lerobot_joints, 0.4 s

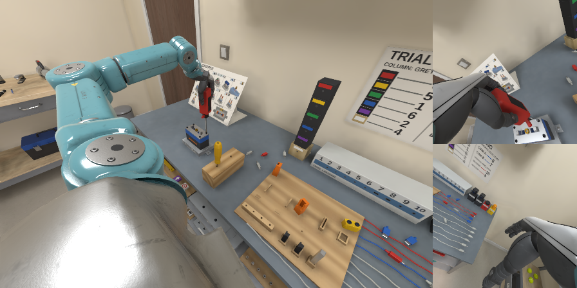R joints 117 93 -73 115 -88 92 -158, 368 -450 404, 0 0 -100, 100 0 0, 96, tips 15 -12 123, 21 106 124, 4 106 125. L joints 81 104 -70 94 77 -62 24, 366 662 278, -1 5 -100, -85 -52 -1, 35, tips 16 -20 125, 20 -71 126, 5 -70 126. Torso joints 378. Base. Head 61 40. Camera 86 72 584, 37 67 -65, 87 -49 0
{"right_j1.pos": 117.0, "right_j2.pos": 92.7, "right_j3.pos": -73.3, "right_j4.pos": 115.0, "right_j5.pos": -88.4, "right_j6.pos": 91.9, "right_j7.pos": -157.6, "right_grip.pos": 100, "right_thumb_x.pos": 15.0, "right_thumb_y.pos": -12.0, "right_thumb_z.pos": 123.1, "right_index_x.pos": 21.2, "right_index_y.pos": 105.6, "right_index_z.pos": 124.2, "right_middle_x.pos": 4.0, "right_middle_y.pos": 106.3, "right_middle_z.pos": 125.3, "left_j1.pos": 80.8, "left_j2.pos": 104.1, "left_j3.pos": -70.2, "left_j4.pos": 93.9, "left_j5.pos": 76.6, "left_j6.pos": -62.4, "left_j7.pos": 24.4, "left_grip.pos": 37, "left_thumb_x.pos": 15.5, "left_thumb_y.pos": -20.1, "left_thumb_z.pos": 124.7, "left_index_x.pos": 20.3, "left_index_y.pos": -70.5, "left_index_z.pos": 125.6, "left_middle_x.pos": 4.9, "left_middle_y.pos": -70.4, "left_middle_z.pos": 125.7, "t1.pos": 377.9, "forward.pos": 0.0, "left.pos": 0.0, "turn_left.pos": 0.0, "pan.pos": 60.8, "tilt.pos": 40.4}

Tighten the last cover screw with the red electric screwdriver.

{"right_j1.pos": 117.1, "right_j2.pos": 92.3, "right_j3.pos": -73.2, "right_j4.pos": 115.0, "right_j5.pos": -88.5, "right_j6.pos": 92.1, "right_j7.pos": -157.3, "right_grip.pos": 100, "right_thumb_x.pos": 15.0, "right_thumb_y.pos": -12.0, "right_thumb_z.pos": 123.1, "right_index_x.pos": 21.2, "right_index_y.pos": 105.6, "right_index_z.pos": 124.3, "right_middle_x.pos": 4.0, "right_middle_y.pos": 106.3, "right_middle_z.pos": 125.3, "left_j1.pos": 80.4, "left_j2.pos": 104.2, "left_j3.pos": -71.7, "left_j4.pos": 93.0, "left_j5.pos": 78.4, "left_j6.pos": -60.4, "left_j7.pos": 21.3, "left_grip.pos": 22, "left_thumb_x.pos": 19.4, "left_thumb_y.pos": -59.1, "left_thumb_z.pos": 110.5, "left_index_x.pos": 19.9, "left_index_y.pos": -46.7, "left_index_z.pos": 117.7, "left_middle_x.pos": 5.0, "left_middle_y.pos": -57.2, "left_middle_z.pos": 121.6, "t1.pos": 377.5, "forward.pos": 0.0, "left.pos": 0.0, "turn_left.pos": 0.0, "pan.pos": 60.8, "tilt.pos": 40.4}
